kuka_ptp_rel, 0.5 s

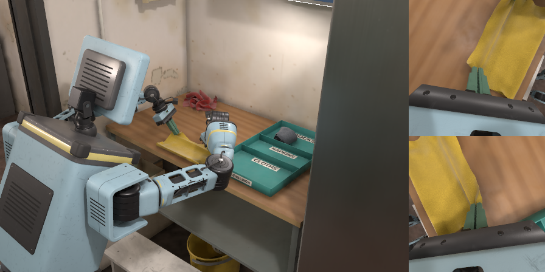R joints 114 19 -75 65 -93 70 -34, 687 -50 37, 26 43 -86, 95 -25 16, 2. L joints 114 32 -74 69 -88 72 -43, 686 157 42, 26 -43 -86, -96 -24 -16, 2. Torso joints 366. Base. Camera -555 -1113 969, 66 58 -47, 66 -75 0

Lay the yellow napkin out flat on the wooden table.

R: PTP_REL {A1 0.10, A2 0.90, A3 0.10, A4 1.71, A5 -0.22, A6 -0.23, A7 -1.99}
R: GRIP(0.0)
L: PTP_REL {A1 0.14, A2 0.66, A3 0.35, A4 0.91, A5 0.08, A6 -0.12, A7 -2.57}
L: GRIP(0.0)
